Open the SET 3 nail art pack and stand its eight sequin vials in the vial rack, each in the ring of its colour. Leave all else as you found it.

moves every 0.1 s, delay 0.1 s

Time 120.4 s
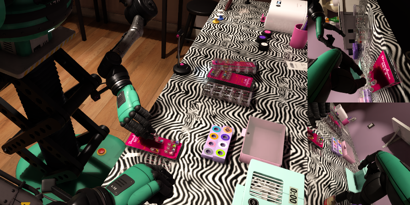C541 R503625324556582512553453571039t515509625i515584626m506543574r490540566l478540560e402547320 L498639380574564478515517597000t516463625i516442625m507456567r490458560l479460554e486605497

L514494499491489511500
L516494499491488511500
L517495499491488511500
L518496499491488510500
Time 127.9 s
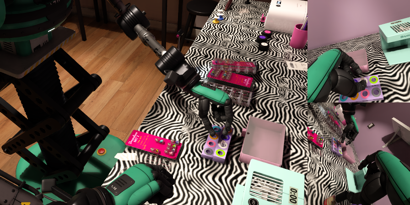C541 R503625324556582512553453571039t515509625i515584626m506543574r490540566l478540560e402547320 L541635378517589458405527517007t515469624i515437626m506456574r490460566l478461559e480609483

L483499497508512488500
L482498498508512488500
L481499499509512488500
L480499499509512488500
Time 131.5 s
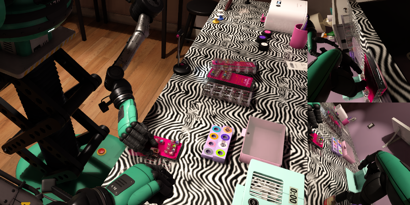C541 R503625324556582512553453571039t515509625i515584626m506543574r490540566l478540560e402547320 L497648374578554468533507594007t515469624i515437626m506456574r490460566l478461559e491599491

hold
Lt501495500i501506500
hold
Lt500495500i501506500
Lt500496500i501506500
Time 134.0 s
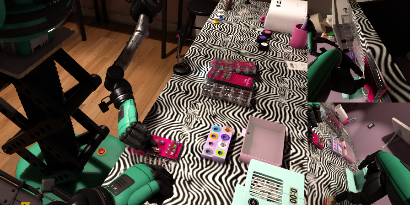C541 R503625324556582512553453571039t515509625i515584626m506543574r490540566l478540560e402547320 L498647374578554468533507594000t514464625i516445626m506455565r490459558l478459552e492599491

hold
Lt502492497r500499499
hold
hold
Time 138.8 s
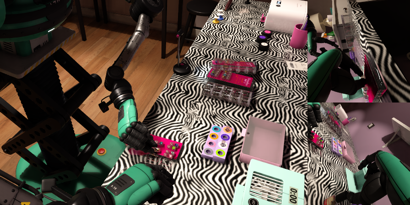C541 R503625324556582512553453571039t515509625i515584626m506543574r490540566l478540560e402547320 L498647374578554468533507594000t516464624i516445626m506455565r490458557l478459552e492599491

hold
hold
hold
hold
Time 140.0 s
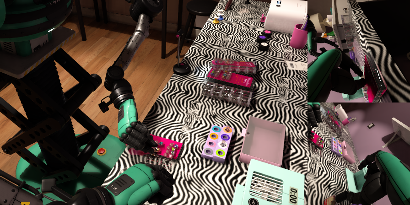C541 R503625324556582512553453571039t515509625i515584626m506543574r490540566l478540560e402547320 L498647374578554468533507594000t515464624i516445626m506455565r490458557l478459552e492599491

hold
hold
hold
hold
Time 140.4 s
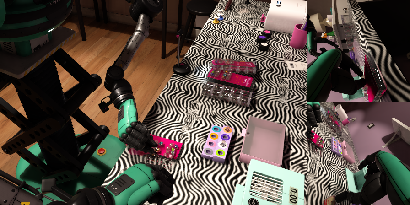C541 R503625324556582512553453571039t515509625i515584626m506543574r490540566l478540560e402547320 L498647374578554468533507594000t515464624i516445626m506455565r490458557l478459552e492599491

hold
hold
hold
hold
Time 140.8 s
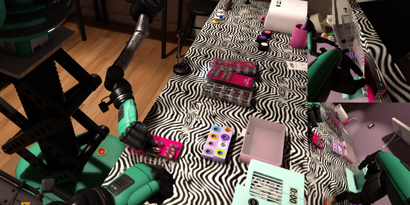C541 R503625324556582512553453571039t515509625i515584626m506543574r490540566l478540560e402547320 L498647374578554468533507594000t515464624i516445626m506455565r490458557l478459552e492599491

hold
hold
hold
hold
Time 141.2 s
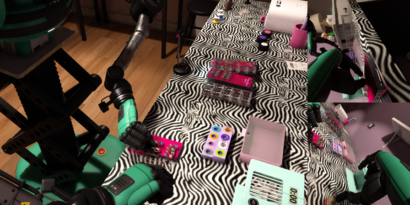C541 R503625324556582512553453571039t515509625i515584626m506543574r490540566l478540560e402547320 L498647374578554468533507594000t515464624i516445626m506455565r490458557l478459552e492599491

hold
hold
hold
hold
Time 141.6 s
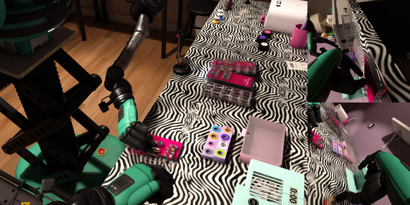C541 R503625324556582512553453571039t515509625i515584626m506543574r490540566l478540560e402547320 L498647374578554468533507594000t515464624i516445626m506455565r490458557l478459552e492599491

hold
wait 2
L500499500
hold
L500497500
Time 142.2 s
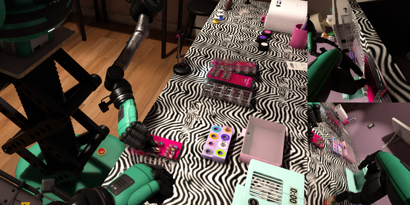C541 R503625324556582512553453571039t515509625i515584626m506543574r490540566l478540560e402547320 L497647374578554468533507594000t515464624i516445626m506455565r490458557l478459552e492599491

L500496500
L500494500
L500493500t501496499i500503499m500501500
L500490500t499499500m500501501r500500501l500500501
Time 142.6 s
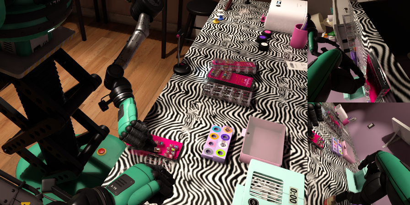C541 R503625324556582512553453571039t515509625i515584626m506543574r490540566l478540560e402547320 L497645374578554468533507594000t516459623i517450624m506455565r490458557l478459552e492598491

L499489500t499500500m500501502r500501502l500501502
L499493500t499502501i500498501m500501509r500502509l500502507
Lt500498501i500500501
L500499500
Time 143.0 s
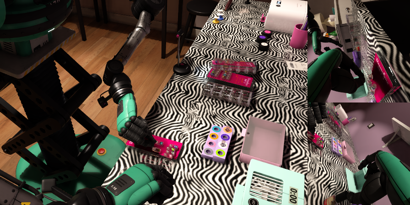C541 R503625324556582512553453571039t515509625i515584626m506543574r490540566l478540560e402547320 L497642374578554468533507594000t515460624i517449625m506457568r490459561l478460555e493597491

Lt500499500i500501500
Lt500498499i500503499l501500500
L501500502501500500500t500501499i500500499
L502501504t500505500i499494500
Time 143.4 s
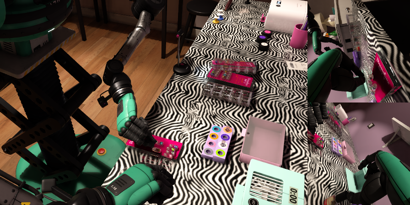C541 R503625324556582512553453571039t515509625i515584626m506543574r490540566l478540560e402547320 L497642374578554468533507594000t515459624i517449626m506457574r490460566l478461559e493597491

L503501507502500499500t500508500i499488501
L504501509503500499500t500508500i499491500
L505501509503500499500t500505500
L505502508503501499500
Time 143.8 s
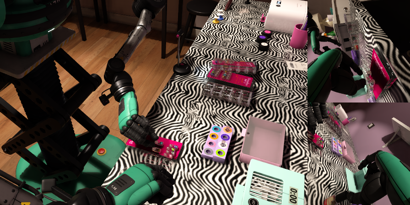C541 R503625324556582512553453571039t515509625i515584626m506543574r490540566l478540560e402547320 L499642377578554470533504594003t515466624i516440626m506457574r490460566l479461559e494596493

L504503507503501499500
L503504506
L503504505
L502504504
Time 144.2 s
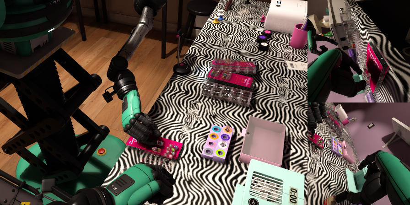C541 R503625324556582512553453571039t515509625i515584626m506543574r490540566l478540560e402547320 L500644380579555471534500594006t515468624i516439625m506457574r490460566l479461559e495594495

hold
L500501501
hold
hold
L499502500
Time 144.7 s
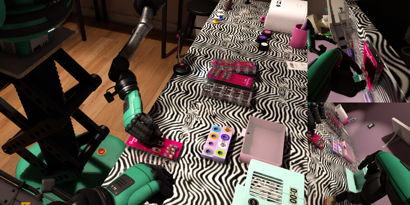C541 R503625324556582512553453571039t515509625i515584626m506543574r490540566l478540560e402547320 L501645381579555471534500594006t515468624i516439625m506457574r490460566l479461559e495595496

L499504500
L500504501
L500502501
L500501502
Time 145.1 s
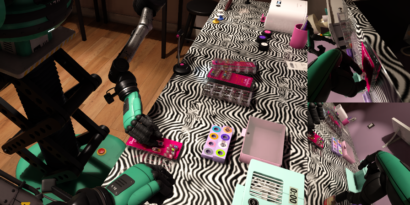C541 R503625324556582512553453571039t515509625i515584626m506543574r490540566l478540560e402547320 L501646381579555471534500594006t515468624i516439625m506457574r490460566l479461559e494595496

L501500502
L501500502
L501500502
L500501502
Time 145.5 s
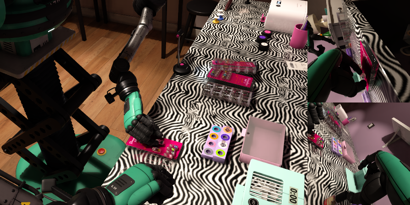C541 R503625324556582512553453571039t515509625i515584626m506543574r490540566l478540560e402547320 L501647382579555471534500594006t515468624i516439625m506457574r490460566l479461559e494595497

L500502501
L500502500
L500502499
hold
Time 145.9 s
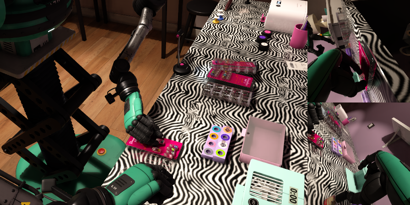C541 R503625324556582512553453571039t515509625i515584626m506543574r490540566l478540560e402547320 L501648382579555471534500594006t515468624i516439625m506457574r490460566l479461559e494596497

hold
hold
Lt500495500i500503500
hold
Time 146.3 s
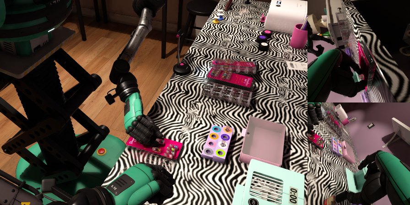C541 R503625324556582512553453571039t515509625i515584626m506543574r490540566l478540560e402547320 L501648382579555471534500594005t515468624i516439625m506457574r490460566l479461559e494596497

Lt500495500i500503500
Lt500498500
Lt500497499i500503499m500500499r500500499
Lt501495498i501506498m500500497r500500497l500500498
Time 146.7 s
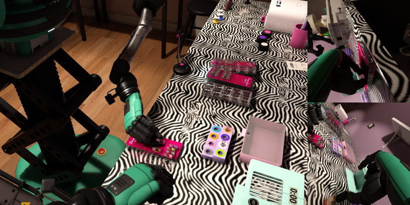C541 R503625324556582512553453571039t515509625i515584626m506543574r490540566l478540560e402547320 L501648382579555471534500594000t515464624i516441625m506457574r490460566l479461559e494596497

hold
Lt501494498i501506498m500500497r500500497l500500497
Lm500500497r500500497
L500499500m500500497r500500497l501499498
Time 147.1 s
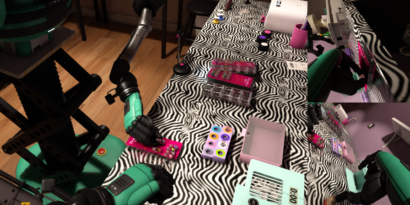C541 R503625324556582512553453571039t515509625i515584626m506543574r490540566l478540560e402547320 L501648382579555471534500594000t515464624i516442625m506456570r490460562l479461556e494596497

L500498501m500500497r500500497l501499498
L500497500
L500495500t500494499m500500497r500499498l500499498
L500493500e504494498
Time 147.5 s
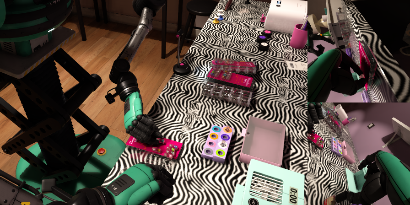C541 R503625324556582512553453571039t515509625i515584626m506543574r490540566l478540560e402547320 L501647382579555471534500594000t515464624i516442625m507456567r490460560l479460554e494595497

L500491501
L500493501t500494498r500499499
L500496500
hold
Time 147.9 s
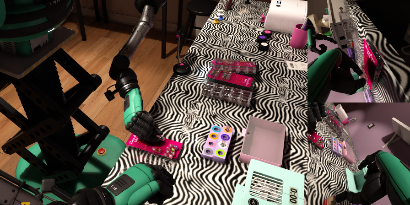C541 R503625324556582512553453571039t515509625i515584626m506543574r490540566l478540560e402547320 L501644382579555471534500594000t515463624i516442625m507456566r490458559l479459553e495593497

Lt500496499i500503499
Lt500497499m500500501r500500501l500501501
L500498500499498501500m500500502
L501495500497496502500
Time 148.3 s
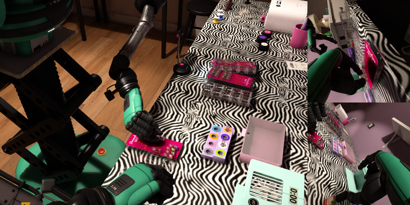C541 R503625324556582512553453571039t515509625i515584626m506543574r490540566l478540560e402547320 L501644382579555472533501594000t515464624i516442625m507456567r490458559l479460554e495594497

L502493500494493505500
L503493501492490507500
L505495501490487509500
L507495501490487509500
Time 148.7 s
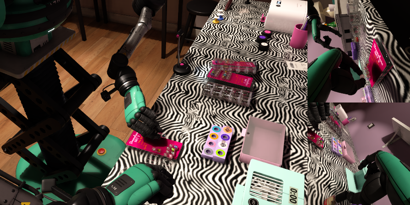C541 R503625324556582512553453571039t515509625i515584626m506543574r490540566l478540560e402547320 L503641383577560476519514597000t515464624i516442625m507456567r490458559l479460554e492598498

L508495501490487509500
L509494502490487509500
L510495502490487509500
L511495502489487509500e493508500
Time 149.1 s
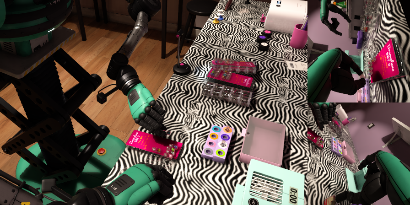C541 R503625324556582512553453571039t515509625i515584626m506543574r490540566l478540560e402547320 L506640383573566480501528596000t515464624i516442625m507456567r490458559l479460554e489602499

L512495503489487509500
L512495503490487508500
L513496503490487508500
L514496503490487509500
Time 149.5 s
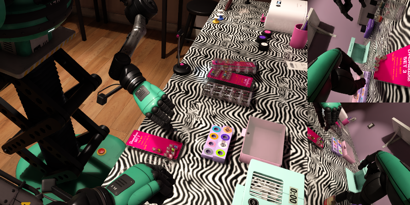C541 R503625324556582512553453571039t515509625i515584626m506543574r490540566l478540560e402547320 L511638385567573483476543587000t515464624i516442625m507456567r490458559l479460554e485606499

L515497504490487509500
L515497504490487509500
L516497504490487509500
L516497505490487509500
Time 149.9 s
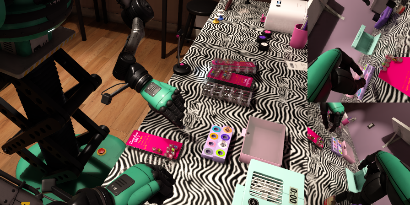C541 R503625324556582512553453571039t515509625i515584626m506543574r490540566l478540560e402547320 L517637386560578484456549575000t515464624i516442625m507456567r490458559l479460554e483608499

L516497505490487509500e496503498
L515498505490487509500
L516498505490487508500
L516500505490487509500
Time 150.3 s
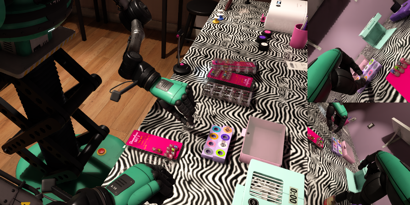C541 R503625324556582512553453571039t515509625i515584626m506543574r490540566l478540560e402546320 L523637389553583482437552558000t515464624i516442625m507456567r490458559l479460554e481610498

L516499505490487509500
L517499505490487509500
L516500505490487509500
L515500504490487509500
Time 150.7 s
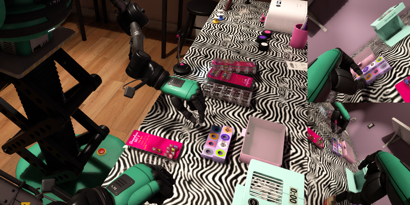C541 R503625324556582512553453571039t515509625i515584626m506543574r490540566l478540560e402547320 L531637391544587478419549533000t515464624i516442625m507456567r490458559l479460554e478613495

L515500504490487509500e498502493
L514500505490487509500
L513500505490487508500
L512501505490487509500
